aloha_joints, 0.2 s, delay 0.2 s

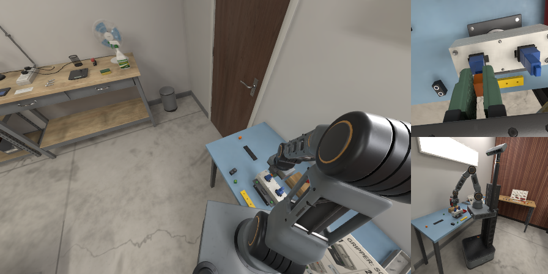R joints 18 10 140 -11 24 48, 350 -108 999, 7 -11 -99, -83 -56 0, 12. Torso joints 594. Base. Camera 15 179 1617, 63 10 -77, 16 -99 0
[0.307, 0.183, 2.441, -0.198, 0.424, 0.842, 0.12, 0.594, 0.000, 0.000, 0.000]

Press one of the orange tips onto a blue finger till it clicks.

[0.306, 0.209, 2.443, -0.212, 0.397, 0.861, 0.00, 0.594, 0.000, 0.000, 0.000]
